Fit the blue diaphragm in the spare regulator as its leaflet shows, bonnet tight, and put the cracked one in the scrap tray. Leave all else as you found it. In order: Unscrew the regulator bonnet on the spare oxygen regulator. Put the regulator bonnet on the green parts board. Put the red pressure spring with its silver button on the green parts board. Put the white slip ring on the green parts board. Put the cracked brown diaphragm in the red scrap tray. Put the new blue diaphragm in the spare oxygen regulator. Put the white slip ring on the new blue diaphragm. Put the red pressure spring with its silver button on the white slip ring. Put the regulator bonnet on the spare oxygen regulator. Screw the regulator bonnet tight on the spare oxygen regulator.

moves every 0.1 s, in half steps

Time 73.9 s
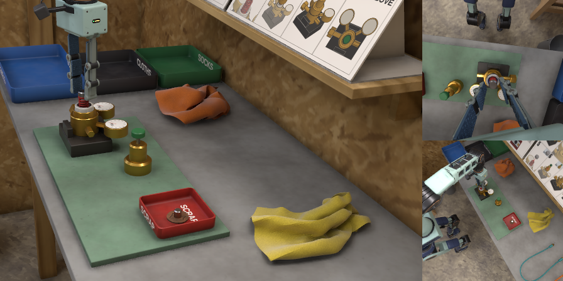C527 R441618535500600500422500563036e393523466

R532460474500408500500e518518468
R557480453500410500500e531530462
R572494441500410500500e538540459
R575500439500408500500
R575502439500410500500
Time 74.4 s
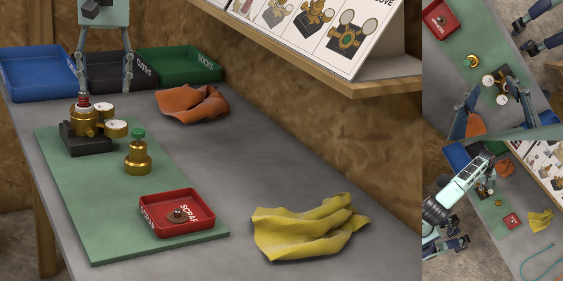C527 R456612522500600500402500481071e401531455

R577504439500410500500
R570514443500408500500
R559526451500408498500e532552472
R536544470500410498500e528548473
R516552488500414498500e521540479
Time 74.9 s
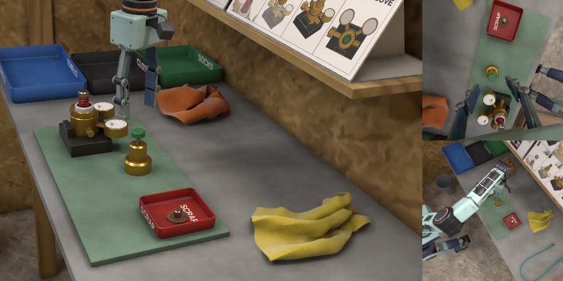C527 R472618509499600500450500413070e410545448

R504540499500436498500
R500522500500464500500
R498508500500486500500
hold
R500500500500500498500
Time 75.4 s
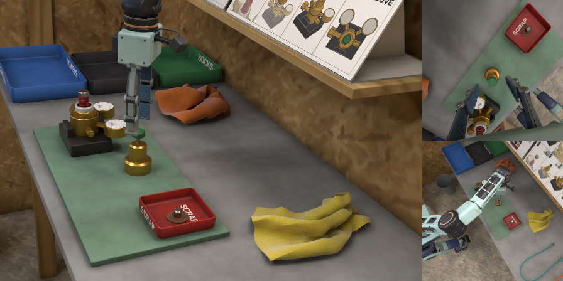C527 R473624508499600500481500402070e412549446

hold
R500500500500500500500
hold
hold
R500514500
R502534500
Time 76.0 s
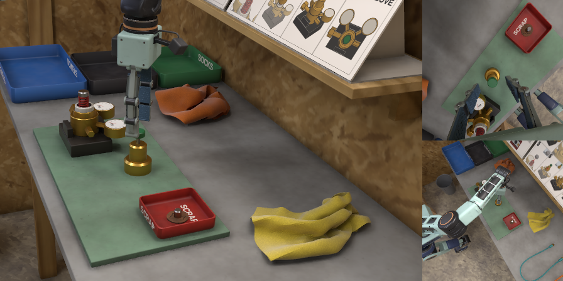C527 R473626508500600500481500402070e412549446

R502558500
R500574502
R498576502e515534492
R498570500
R500550498
